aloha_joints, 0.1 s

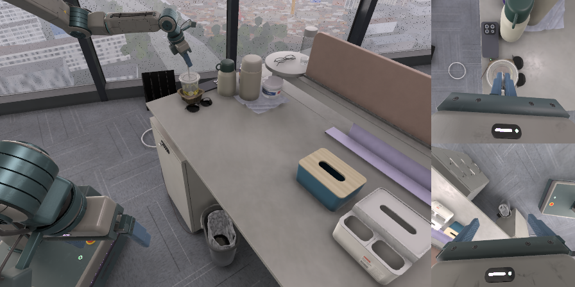R joints 43 5 76 17 -110 84, 722 -244 1083, 14 20 -97, -97 -15 -17, 110. L joints 14 44 76 33 -77 31, 570 646 943, 25 21 -95, 64 -77 0, 6. Torso joints 916. Camera 945 -404 1503, -17 70 -69, 97 23 -1
[0.247, 0.768, 1.319, 0.571, -1.343, 0.536, 0.05, 0.755, 0.091, 1.318, 0.296, -1.927, 1.466, 1.00, 0.916]

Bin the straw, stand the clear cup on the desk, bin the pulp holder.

[0.256, 0.834, 1.414, 0.627, -1.438, 0.577, 0.00, 0.754, 0.092, 1.320, 0.296, -1.927, 1.466, 1.00, 0.916]
